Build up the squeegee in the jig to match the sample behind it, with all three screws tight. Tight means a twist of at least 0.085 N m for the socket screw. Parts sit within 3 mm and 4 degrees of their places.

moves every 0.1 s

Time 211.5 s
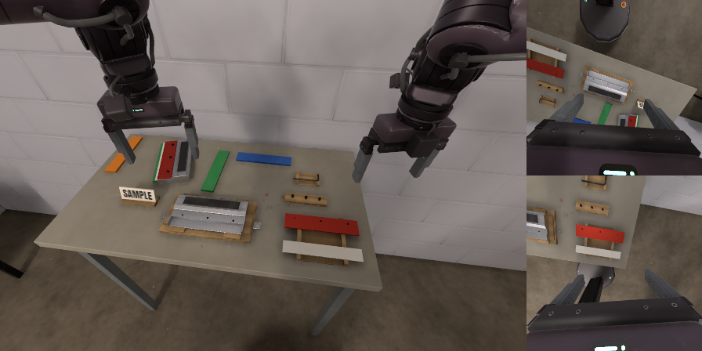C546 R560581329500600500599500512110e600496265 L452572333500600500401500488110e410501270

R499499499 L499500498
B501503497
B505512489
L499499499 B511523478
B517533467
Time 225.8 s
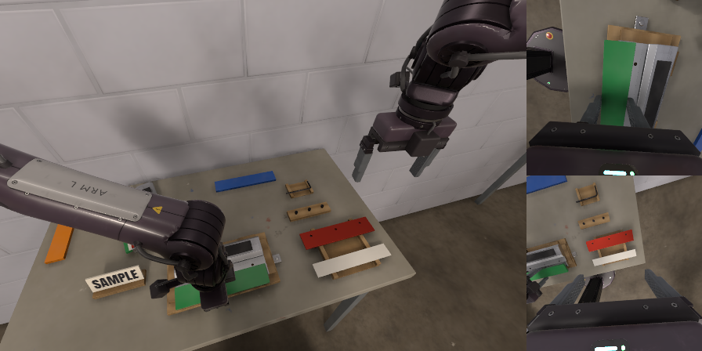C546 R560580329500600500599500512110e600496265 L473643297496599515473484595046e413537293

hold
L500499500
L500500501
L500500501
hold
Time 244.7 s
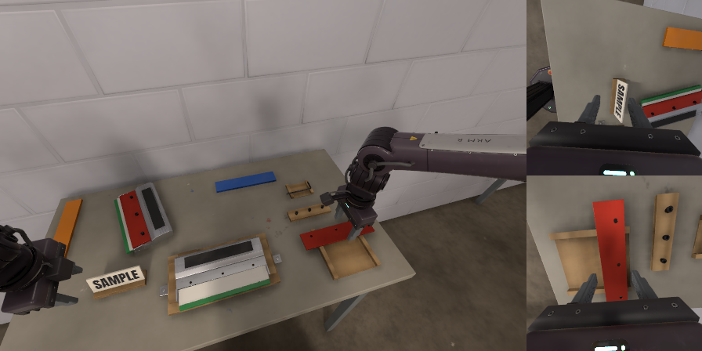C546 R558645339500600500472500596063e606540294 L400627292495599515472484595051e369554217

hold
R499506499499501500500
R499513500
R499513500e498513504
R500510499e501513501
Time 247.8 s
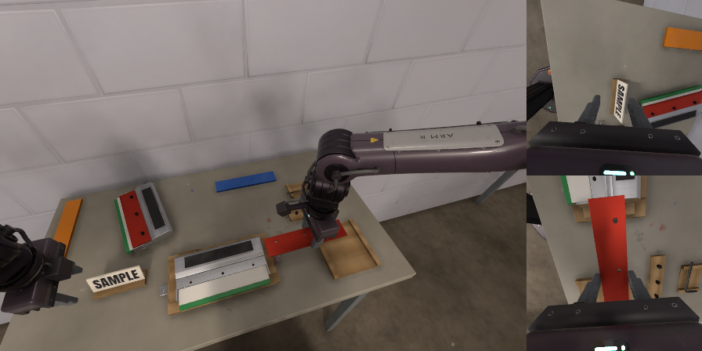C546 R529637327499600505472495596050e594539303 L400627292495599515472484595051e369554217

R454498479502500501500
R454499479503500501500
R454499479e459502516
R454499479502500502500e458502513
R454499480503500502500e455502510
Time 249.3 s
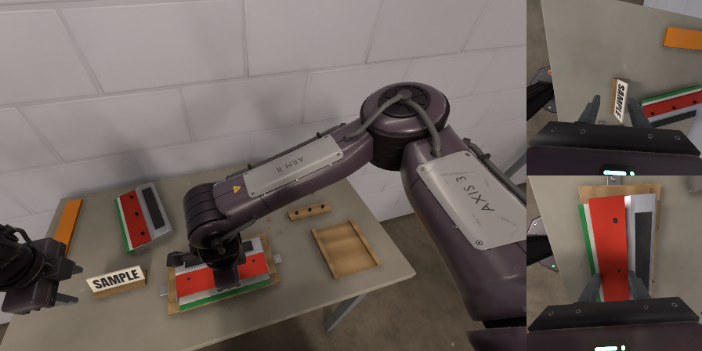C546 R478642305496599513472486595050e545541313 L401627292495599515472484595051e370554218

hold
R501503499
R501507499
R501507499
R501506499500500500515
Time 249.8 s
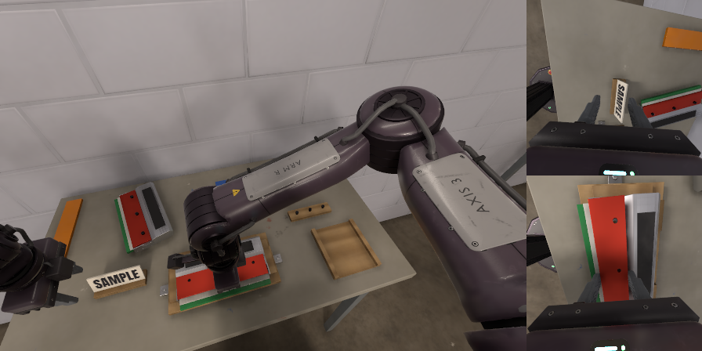C546 R478644305496599513472486595050e545543313 L401627292495599515472484595051e370554218

R502504499500500500505
hold
hold
R501499499
hold
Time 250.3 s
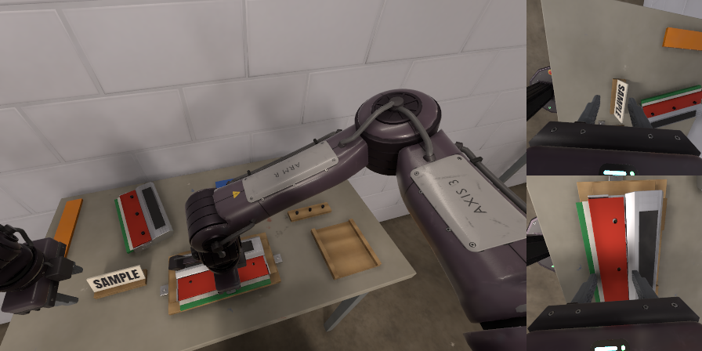C546 R478645305496599513472487595057e545544313 L401627292496599515472484595051e370554218

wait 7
R502499499
hold
hold
hold
R501500499501500500493
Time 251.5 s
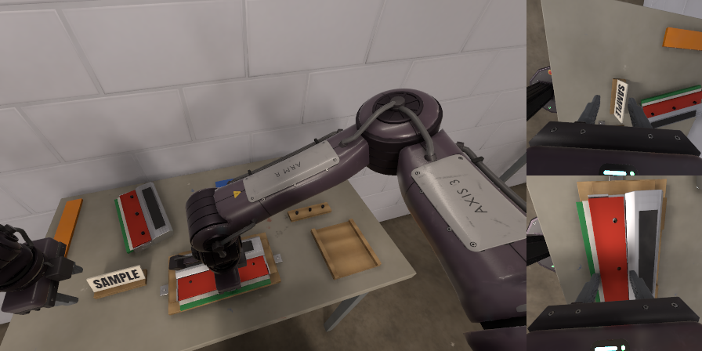C546 R479645305496599513472487595055e545544313 L401627292495599515472484595051e370554218

hold
R501499499
hold
R501499500500500501507
hold
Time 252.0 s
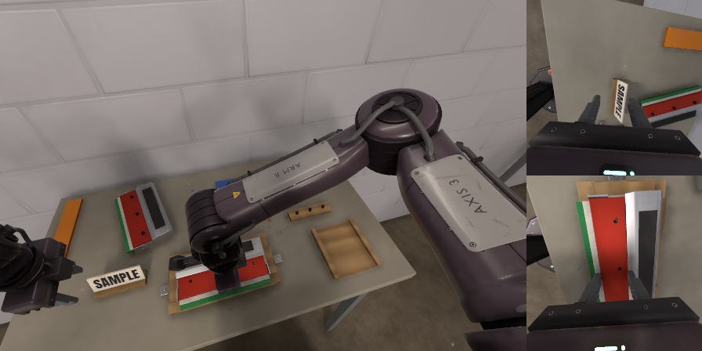C546 R479645305496599514472486595048e545544313 L401627292496599515472484595051e370554218

hold
hold
hold
hold
R501490498
R502480499500499500465
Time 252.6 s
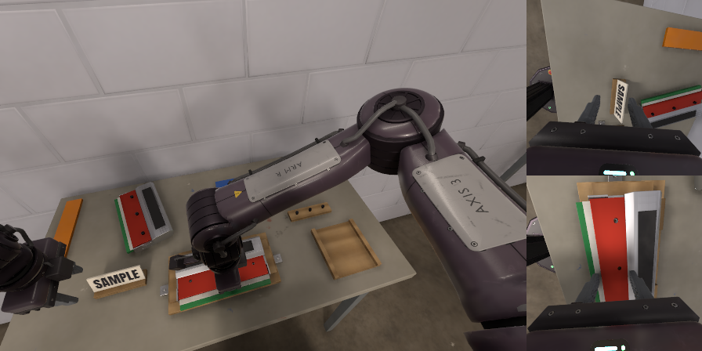C546 R478643305496599514472486595055e546543313 L401627292496599515472484595051e370554218

R507475505499496500500
R512476511499491500500
R518485517499485499500e523485499
R521494520499480499500e523487498
R523498523498477499500
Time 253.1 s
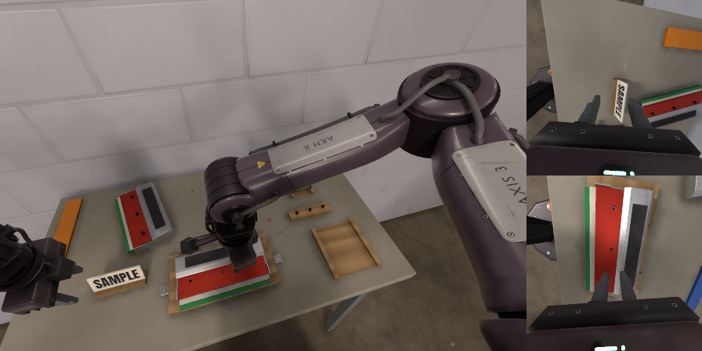C546 R485634312494599511452488587020e556535313 L401627292496599515472484595051e370554218

R525499524498477499500
R526499524499477499500
R526499524499477498500
R525499524499477498500
R525500524499477498500
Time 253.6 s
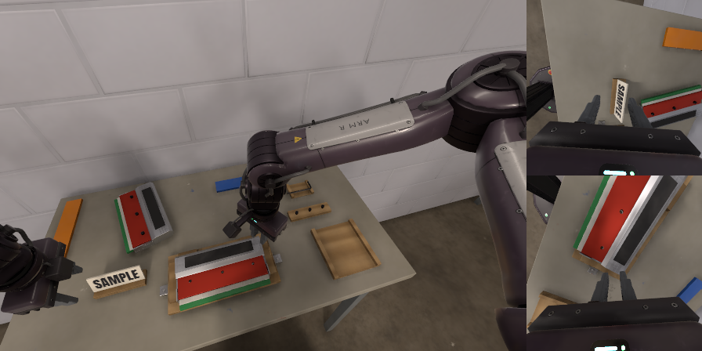C546 R498634326494600505419492558020e568532311 L401627292496599515472484595051e370554217

R526500524499477498500
R526499524499477498500
R526499525500477499500e503493497
R526499525500477499500
R526499524500477498500e504500499
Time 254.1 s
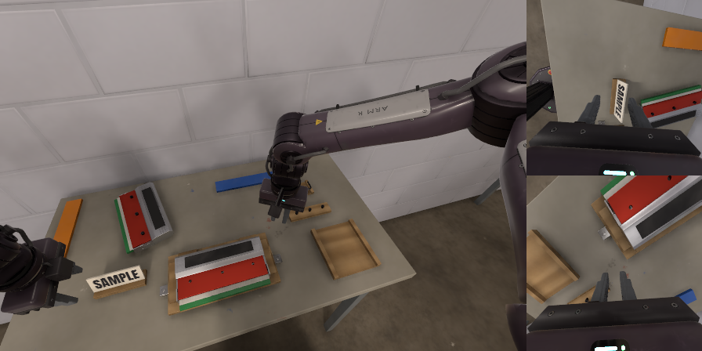C546 R512634340496600500402496518020e573528309 L400627292495599515472484595051e370554217

R526499524500477498500e504506501
R525501524500477498500e503509502
R524503523501478498500e502512503
R520512519501482498500e501516504
R516521514501487499500e497517505
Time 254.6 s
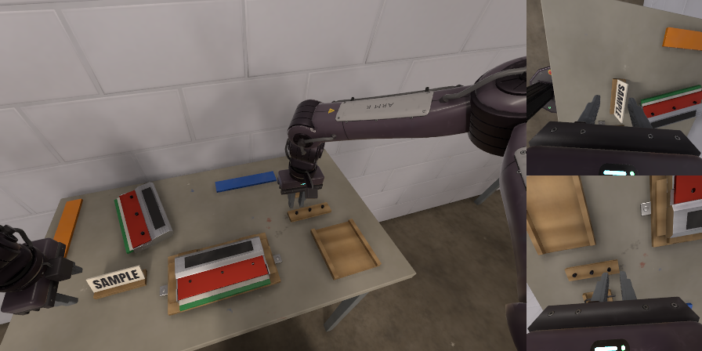C546 R524637353499600500403499478020e576533309 L400627292495599515472484595051e370554217

R509525507500493499500e495517505
R503523502e495518505
R501514499
hold
hold
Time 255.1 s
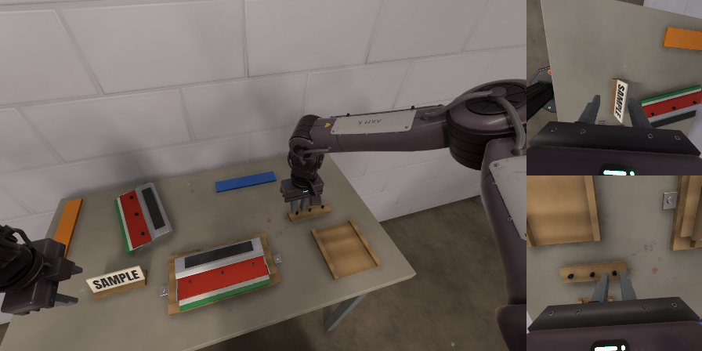C546 R527646355500600499404500472020e574540311 L400627292496599515472484595051e370554217

hold
R501504499
R501508500
R500509499
R500507499
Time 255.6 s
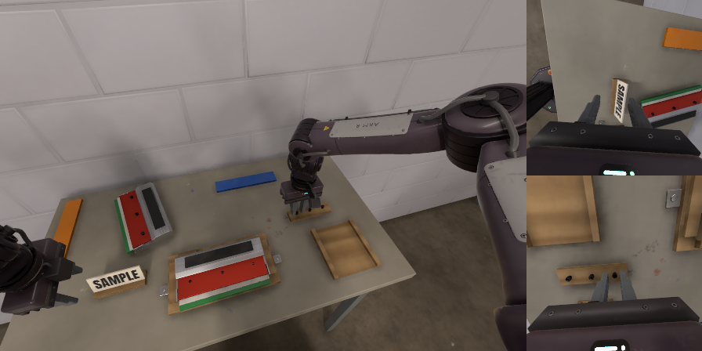C546 R527649355500600500404500472020e574541311 L400627292496599515472484595051e370554217

R501504499
hold
hold
R501499499500500500480
hold
hold
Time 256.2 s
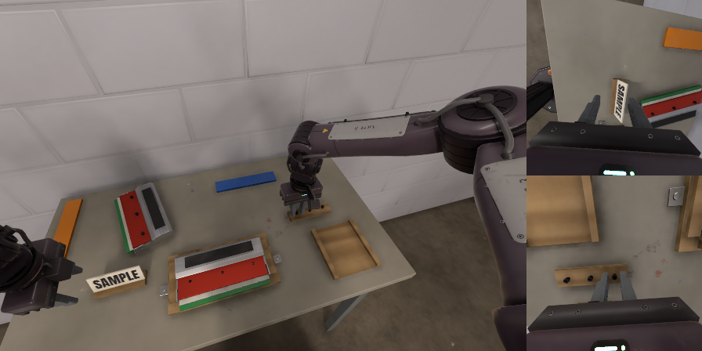C546 R527650356500600500404500472019e573542312 L400627292496599515472484595051e370554217

hold
hold
hold
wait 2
R501489499
R500477498
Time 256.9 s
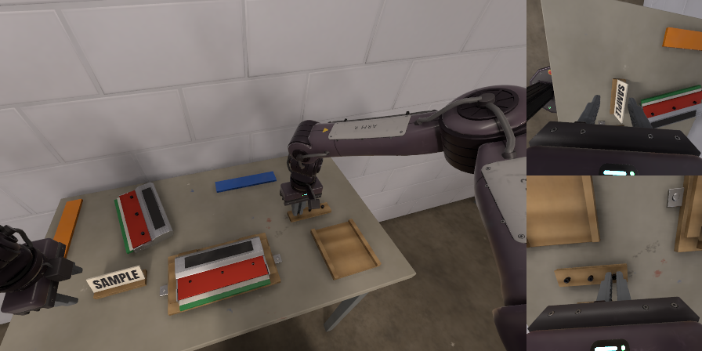C546 R527649355500600500404500472008e574541311 L400627292496599515472484595051e370554217

R496466495501496500500
R492463489500490500500
R485474484500477500500
R480489479500463500500
R476497475500457500500
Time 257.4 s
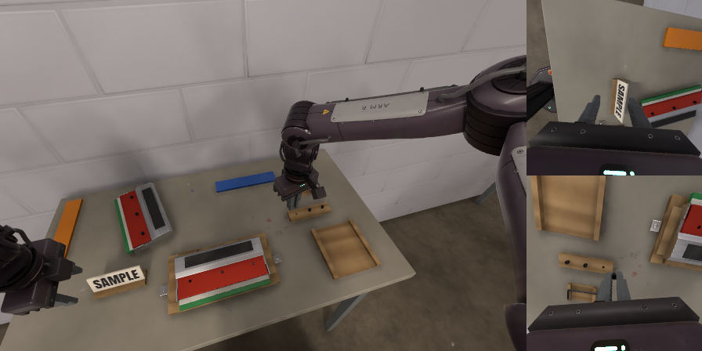C546 R520635349500600501419501441008e574531310 L400627292495599515472484595051e369554217

R473499474500457500500e480489501
R472499473500457500500e478487500
R473499472500457500500
R473499473500457500500
R473499473500457500500
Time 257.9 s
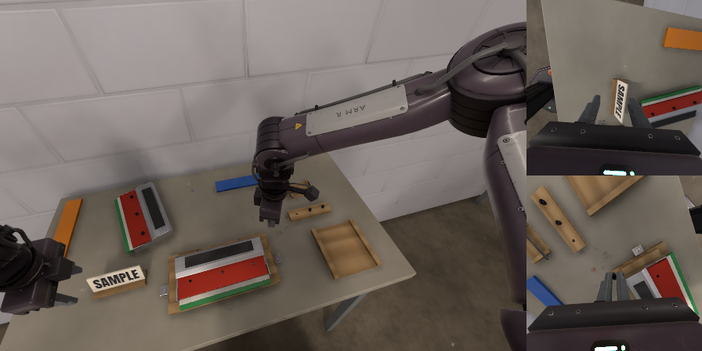C546 R504634335500600501490501401008e563525309 L400627292496599515472484595051e370554217

R473500473500457500500
R473500473499456500500
R472499473499456500500
R472499472500457501500e469489493
R473499473500457501500e469489491
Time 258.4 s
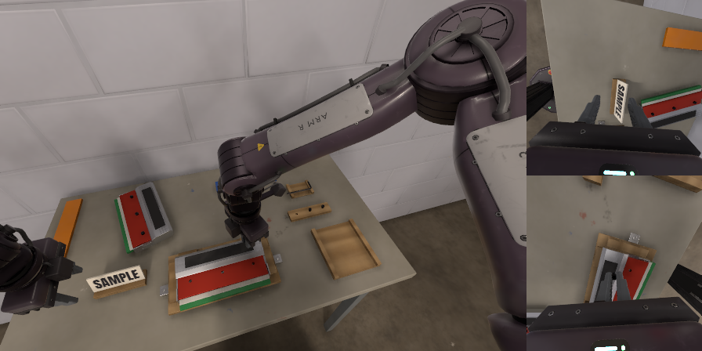C546 R489634320500600500567500426008e548519307 L401627292495599515472484595051e370554217

R474499473500457500500
R476500475500457500500
R479502478500460500500
R484508484500473500500
R490512489500487501500
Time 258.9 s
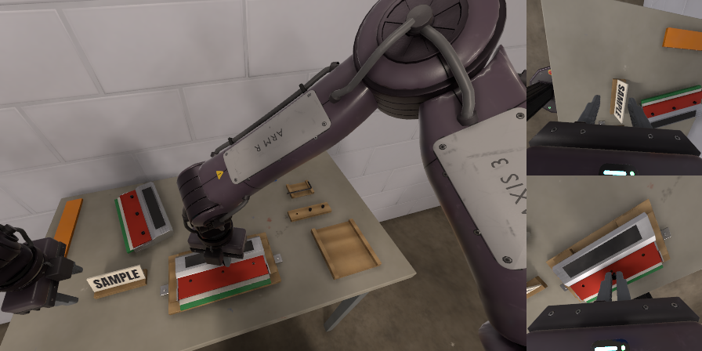C546 R476636308500600500599500489008e533516302 L401627292495599515472484595051e370554218

R496508494
R500502498
R501500499500500500500
R501499499
hold
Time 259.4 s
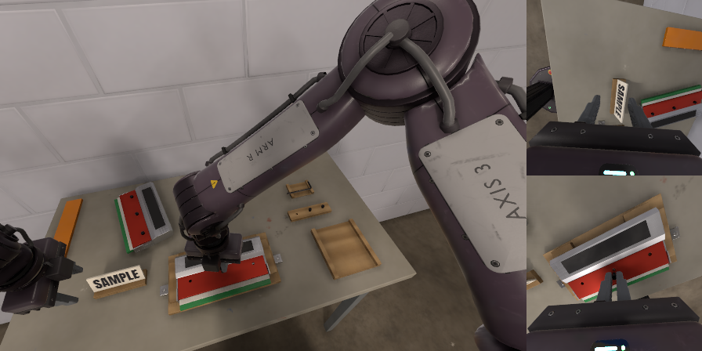C546 R475638307500600500600500493008e531517302 L401627292495599515472484595051e370554218

hold
hold
R501501500
R501503500
R501505499
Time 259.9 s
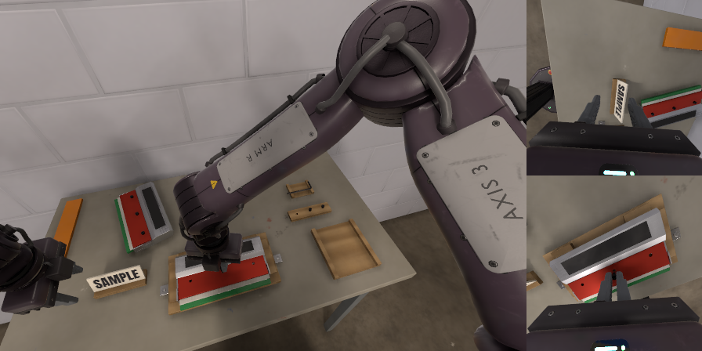C546 R475639307500600500600500493008e531518302 L401627292495599515472484595051e370554218

R501505499
R501505499
R501505499
R502505499
R502505499
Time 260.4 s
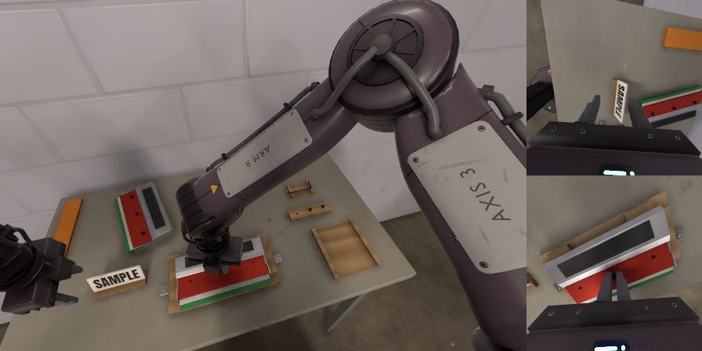C546 R475642307500600500600500493008e530520303 L401627292496599515472484595051e370554218

R501505499e498508503
R501504499e499509504
Re499505502
hold
hold
R501501499500522500500
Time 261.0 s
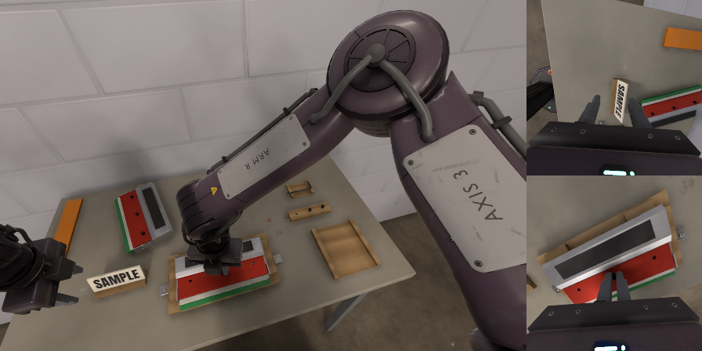C546 R475644307500600500600500493008e530522304 L401627292495599515472484595051e370554218

R501501499500545500500
R501501499500553500500
R500501499500553501500
R500501499500553501500
R500501499500553501500
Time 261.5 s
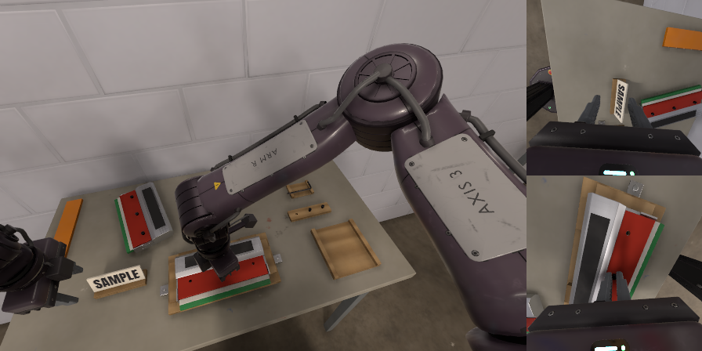C546 R475644307500600500554500416008e535531309 L401627292495599515472484595051e370554218

R500501500500553501500
R500501500500553501500
R500501500500554501500
R500501500500554501500
R500501500500553501500
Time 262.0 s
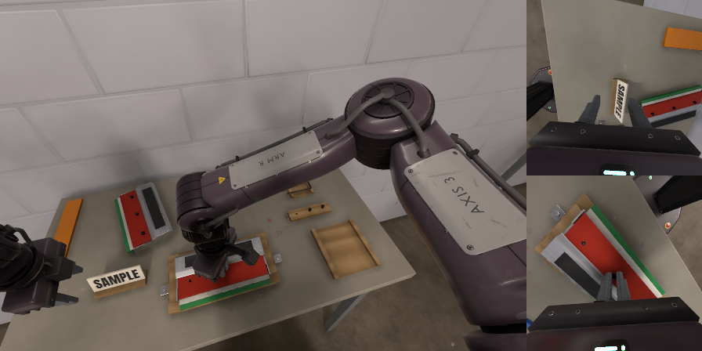C546 R475644307500600500458500409008e540541312 L401627292496599515472484595051e370554218

R500501500500553501500e503515502
R500501500500554500500
R500501500500553500500e501505501
R501501500501553501500
R501501500501554500500e499500500
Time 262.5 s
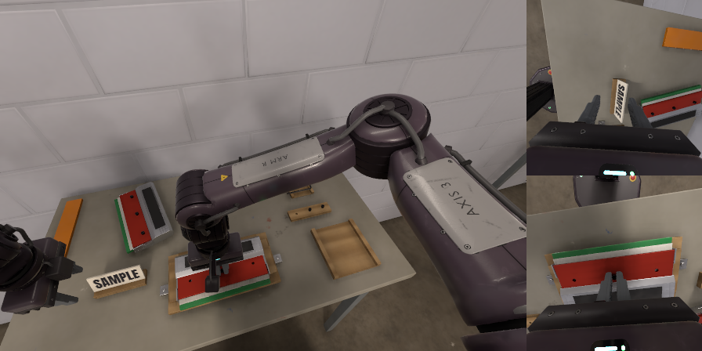C546 R474644307500600500403500476008e542546313 L401626292495599515472484595051e370554218

R501501500500553500500
R501501500500553501500e497500499
R501501500500553501500
R501501500500553500500e499499500
R501501500500554500500e499501500
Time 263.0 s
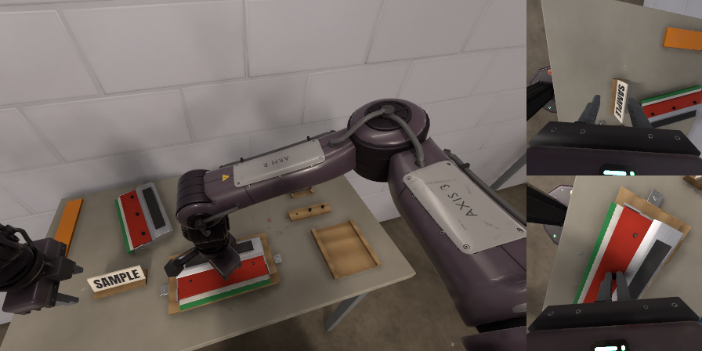C546 R474644307500600500435500576008e542546313 L401627292495599515472484595051e370554218

R501501500500554500500e499498500
R501501500500553500500e499498500
R501501500500553500500e496499499
R501501500500554500500e499504500
R501501500500553500500e499500500
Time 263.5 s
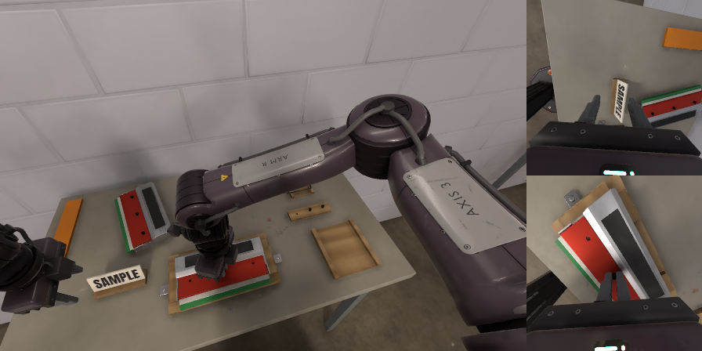C546 R474644307500600500520500598008e542546313 L401626292495599515472484595051e370554218

R501501500500553500500
R501501500500549500514
R501501499500531501506
R501500499501512500500
hold
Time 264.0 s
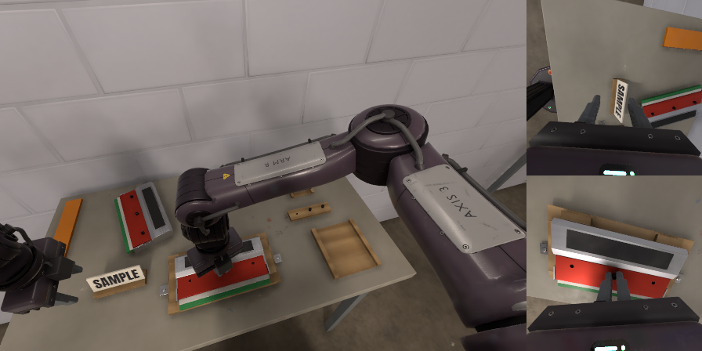C546 R474644307500600500583500556008e543549313 L401626292495599515472484595051e370554218

R501501499500500500500
R501500499
hold
hold
hold
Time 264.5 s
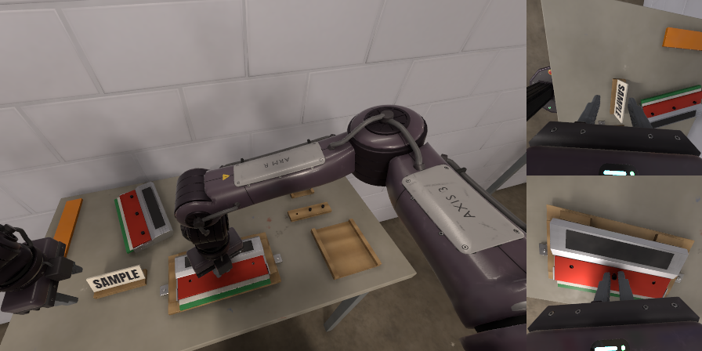C546 R475644307500600500583500556014e543549313 L401626292495599515472484595051e370554218

hold
R501499499500477500500e496490499
R501499499500454500500
R501499499500447500500
R501500499500446500500e493484497
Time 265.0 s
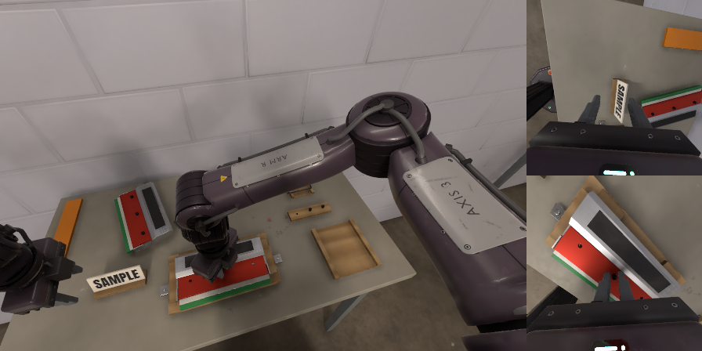C546 R475644307500600500533500594014e542544313 L401627292495599515472484595051e370554218

R501500499500446500500
R501499499500446500500
R501499499500446500500e491482495
R501499500500446500500
R501499499500446500500
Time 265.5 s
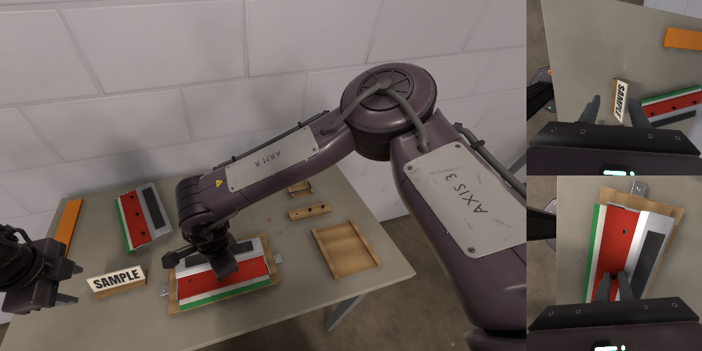C546 R474644307500600500436500576014e538535310 L401627292495599515472484595051e370554218

R501499499500446500500e490484493
R501499499500446500500
R501499499500446500500
R502499499500446500500e494491495
R502499499500446500500e498497498
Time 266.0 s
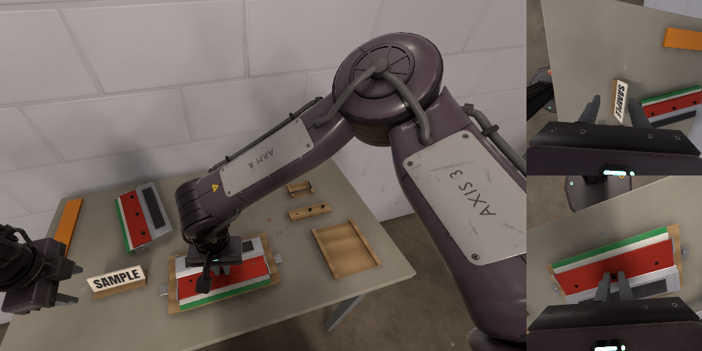C546 R475644307501600500401501484014e533527307 L401627292496599515472484595051e370554218

R501499499500446501500e500500500
R501499499500446501500e499501500
R501500500500446500500e498501500
R501500499501446500500e498501500
R501499499501446500500e499501500
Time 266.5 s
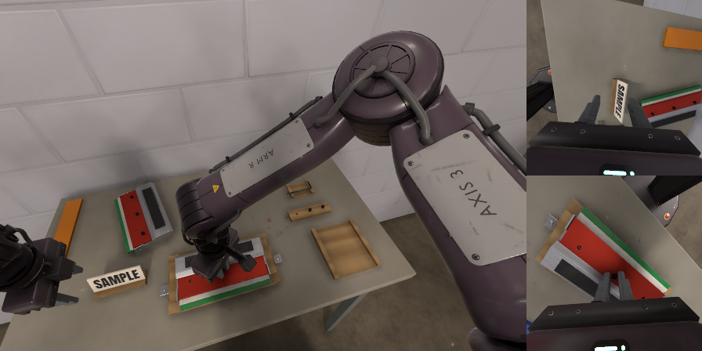C546 R475644307500600501464501407014e533527306 L401627292496599515472484595051e370554218

R501499499500446500500e500503501
R501499499500447500500e498500499
R501499499500446500500e498499499
R501499499500446500500e499502500
R501500499500446500500e499504501
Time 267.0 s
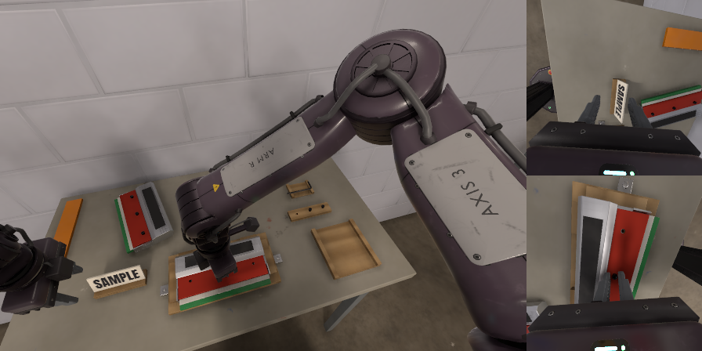C546 R475644307500600500561500420014e533526306 L401627292496599515472484595051e370554218

R501500499500446500500e497500499
R501499499500446500500e499500500
R502499499500446500500
R502499499501450500500
R501499499501469500500
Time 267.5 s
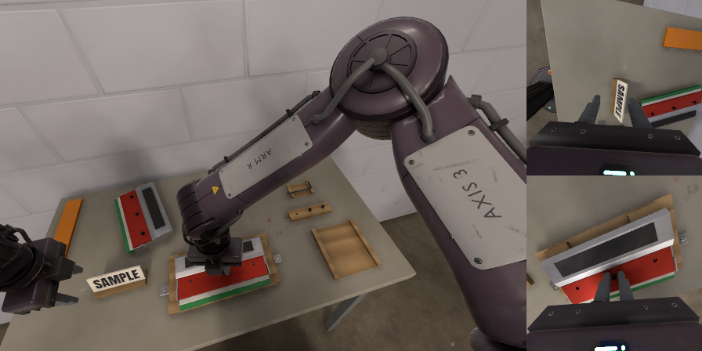C546 R475644307500600501600500505014e531523305 L401627292495599515472484595051e370554218

R501500499500489500500
hold
R501499499500500500486
R501499499
hold
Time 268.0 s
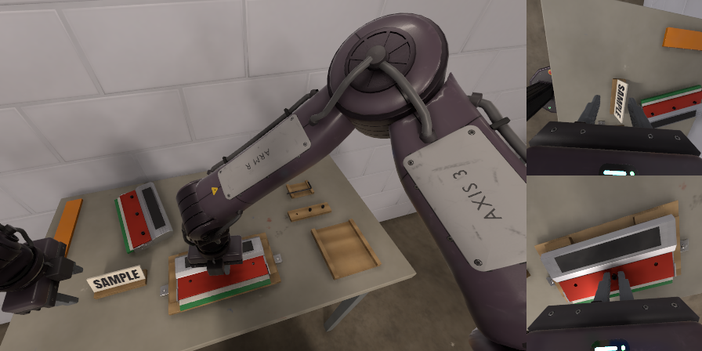C546 R475644307500600500600500509014e531523304 L401627292495599515472484595051e370554218

hold
hold
hold
R501499499500504500500
R501499499500523500500
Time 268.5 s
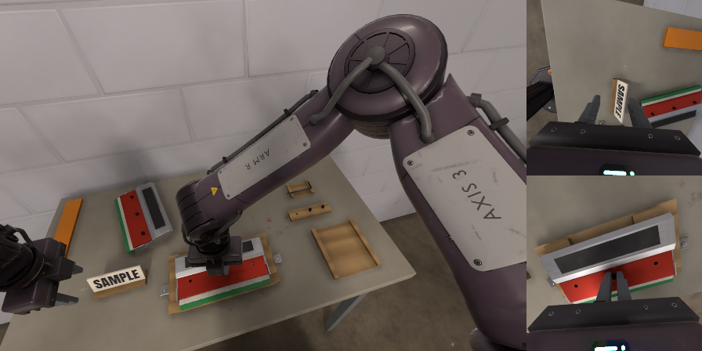C546 R475644307500600500600500502009e531523304 L401627292496599515472484595051e370554218

R501499499500544500500
R501499499500553501500
R501499499500553501500
R501499499500554500500
R500499499500554501500
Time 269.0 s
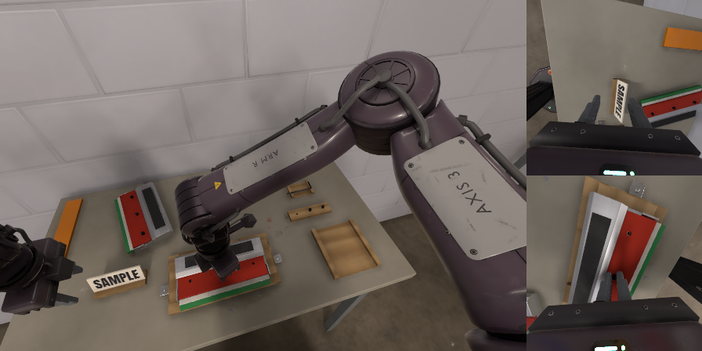C546 R475644307500600501555500417009e536532309 L401627292496599515472484595051e370554218

R500499499500554501500
R500499499500554501500
R501499499500554501500
R501499499500554501500
R501499500500554500500
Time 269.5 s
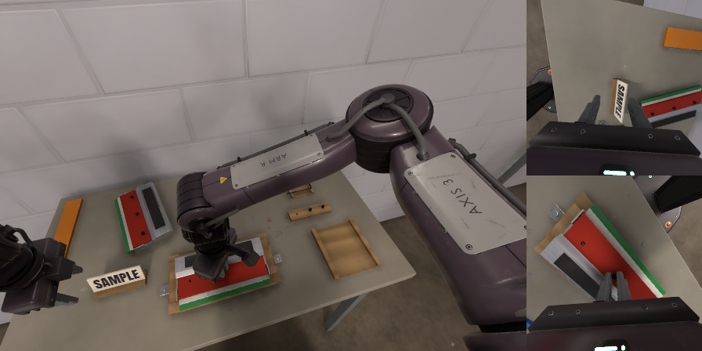C546 R475644307500600500467500406009e541542312 L401627292496599515472484595051e370554218

R501499500500553500500
R501499499500554501500e502508501
R501499500500554501500e500501500
R501499500500554500500e497497499
R501499500500554500500e499502500
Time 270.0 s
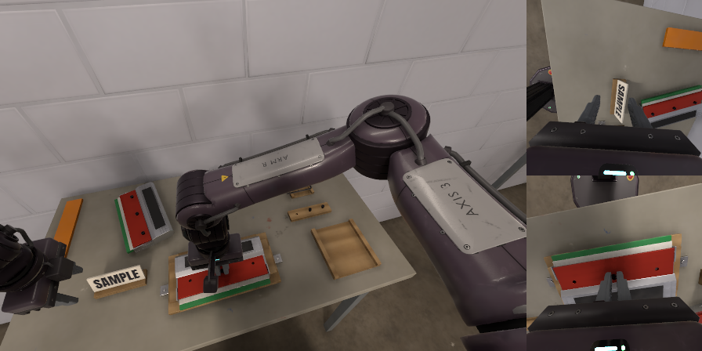C546 R474644307500600500400500490009e542545313 L401627292495599515472484595051e370554218

R501499500501554500500e499500500
R501499500500554500500e499501500
R502499500500554500500e497499499
R502499500501554500500e499499500
R502499500501554500500e499499500
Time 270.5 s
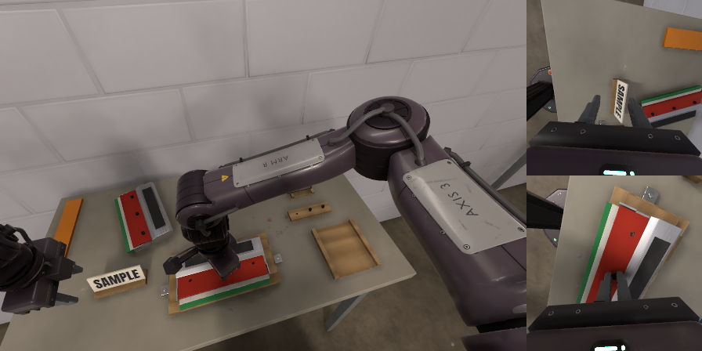C546 R475644307500600500441500580009e542546313 L401627292496599515472484595051e370554218

R502499500500554500500e499500500
R502499499500554500500e499499500
R502499499500554500500e499501500
R502499499500554500500e499500500
R502499499500554500500e499501500
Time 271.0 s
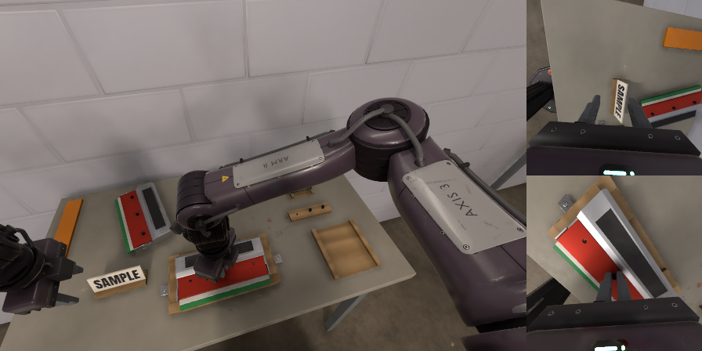C546 R475644307500600500539500592009e543546313 L401627292496599515472484595051e370554218

R502499499500553500500e499500500
R502499499500550500514
R501499499500531500505
R501499499500511500500
Re498496500
